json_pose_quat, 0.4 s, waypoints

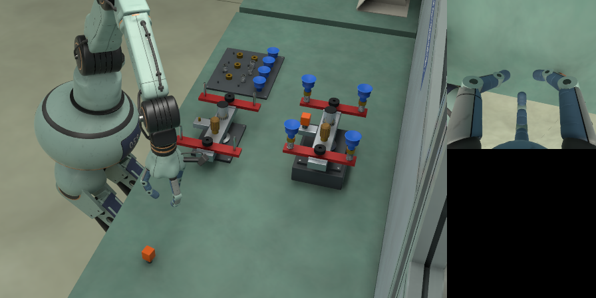R 327 -384 113, 0 1 -100, -25 -97 -1, 45, tips 0 -31 146, 27 15 146, -26 16 146. Base. Camera 791 -1382 1230, -23 71 -66, 95 30 -1
{"arm": {"position": [0.327, -0.384, 0.113], "rotation": [0.005, -0.992, 0.124, 0.000], "gripper": 0.045, "thumb": [0.000, -0.031, 0.146], "index": [0.027, 0.015, 0.146], "middle": [-0.026, 0.016, 0.146]}, "base": [0.000, 0.000, 0.000]}

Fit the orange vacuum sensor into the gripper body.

{"arm": {"position": [0.320, -0.512, 0.066], "rotation": [0.000, -0.994, 0.108, -0.001], "gripper": 0.046}}
